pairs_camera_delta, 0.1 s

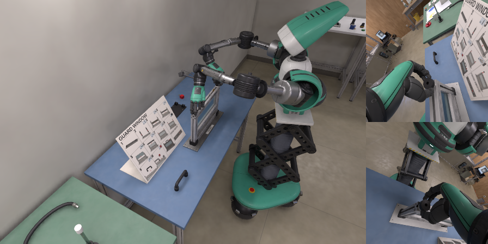R 222 -253 1462, 2 76 65, 75 42 -51, 26, tips 15 27 124, 24 68 125, 6 67 125, -10 40 62, -21 39 56. L 63 -64 1245, 2 76 65, 17 -65 74, 25, tips 16 -27 124, 24 -67 125, 6 -67 125, -10 -40 61, -21 -40 55. Base. Camera 1791, -1 -76 -65

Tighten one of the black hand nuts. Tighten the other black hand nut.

R: position x=+1 y=+0 z=+1 rotation rx=+0.2 ry=+13.4 rz=+12.2 grip=-15 thumb thumb_x=+3 thumb_y=+26 thumb_z=-9 index index_x=-2 index_y=-14 index_z=-4 middle middle_x=+0 middle_y=-13 middle_z=-5 ring ring_x=+0 ring_y=+0 ring_z=-3 little little_x=+0 little_y=+0 little_z=-1 | L: position x=+0 y=-1 z=+0 rotation rx=+0.2 ry=+13.7 rz=+11.8 grip=-15 thumb thumb_x=+2 thumb_y=-28 thumb_z=-10 index index_x=-2 index_y=+15 index_z=-4 middle middle_x=+0 middle_y=+14 middle_z=-5 ring ring_x=+0 ring_y=+0 ring_z=-2 little little_x=+0 little_y=+0 little_z=-1 | base forward=+0 left=+0 turn_left=+0.0
